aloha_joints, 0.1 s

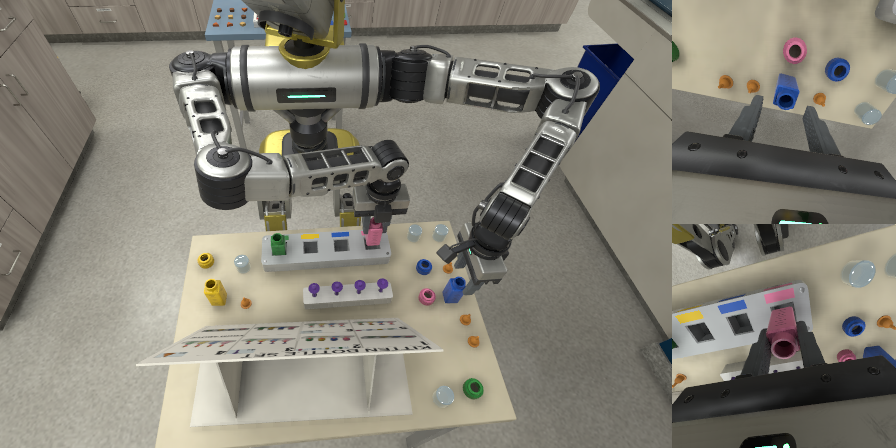R joints 92 -14 -98 94 -89 82 -74, 268 144 939, 0 -1 -100, -2 100 -1, 32. L joints 108 66 -118 109 -87 77 -47, 408 315 944, 0 0 -100, -100 -2 0, 52. Torso joints 430. Base. Camera 747 8 1614, -59 6 -81, 7 100 2
[1.888, 1.149, -2.063, 1.911, -1.514, 1.336, -0.825, 0.47, 1.601, -0.239, -1.708, 1.642, -1.551, 1.431, -1.289, 0.29, 0.430, 0.000, 0.000, 0.000]

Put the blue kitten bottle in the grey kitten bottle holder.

[1.878, 1.148, -2.066, 1.912, -1.521, 1.326, -0.835, 0.47, 1.596, -0.236, -1.715, 1.642, -1.557, 1.425, -1.289, 0.22, 0.430, 0.000, 0.000, 0.000]
